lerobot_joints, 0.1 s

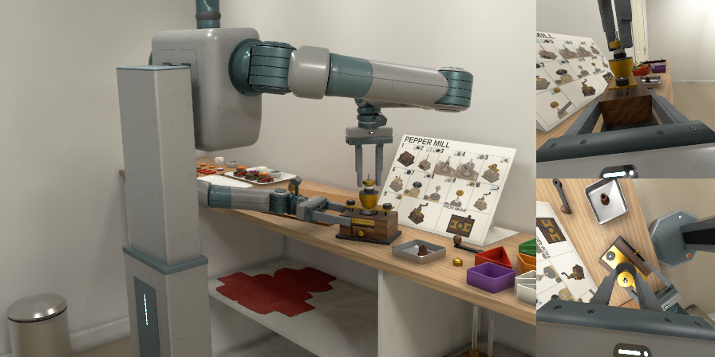R joints 80 34 -94 117 78 -85 -155, 510 -125 173, 0 0 -100, -85 52 0, 44. L joints 8 23 -46 97 109 -21 91, 493 -78 58, 39 -92 -9, -92 -39 0, 100. Torso joints 880. Base. Camera -842 -1400 607, 59 78 -22, 79 -61 -3
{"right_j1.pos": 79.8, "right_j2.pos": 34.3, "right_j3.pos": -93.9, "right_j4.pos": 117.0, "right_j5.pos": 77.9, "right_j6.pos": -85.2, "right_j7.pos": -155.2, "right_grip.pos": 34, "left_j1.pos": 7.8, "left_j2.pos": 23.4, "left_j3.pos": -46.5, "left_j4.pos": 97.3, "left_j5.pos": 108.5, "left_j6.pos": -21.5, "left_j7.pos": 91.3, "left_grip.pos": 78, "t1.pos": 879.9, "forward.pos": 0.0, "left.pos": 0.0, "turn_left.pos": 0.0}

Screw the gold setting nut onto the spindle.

{"right_j1.pos": 80.1, "right_j2.pos": 34.3, "right_j3.pos": -94.5, "right_j4.pos": 117.0, "right_j5.pos": 77.9, "right_j6.pos": -84.7, "right_j7.pos": -162.5, "right_grip.pos": 34, "left_j1.pos": 7.4, "left_j2.pos": 23.1, "left_j3.pos": -46.5, "left_j4.pos": 97.4, "left_j5.pos": 108.2, "left_j6.pos": -20.5, "left_j7.pos": 91.3, "left_grip.pos": 70, "t1.pos": 879.9, "forward.pos": -0.1, "left.pos": 0.0, "turn_left.pos": 0.0}
